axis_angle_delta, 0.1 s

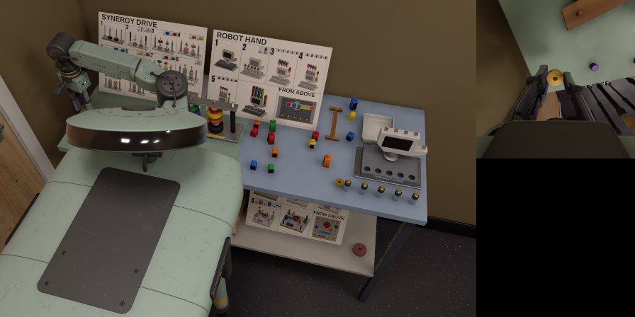R 577 477 120, 0 0 -100, -24 -97 0, 27. Base. Camera -315 -307 1175, 59 15 -79, 25 -97 0

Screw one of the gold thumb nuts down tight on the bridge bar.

position: 1.4 -4.3 3.1; rotation: 0.00 0.00 1.00 9.5; gripper: 0.1
base: 0.0 0.0 0.0
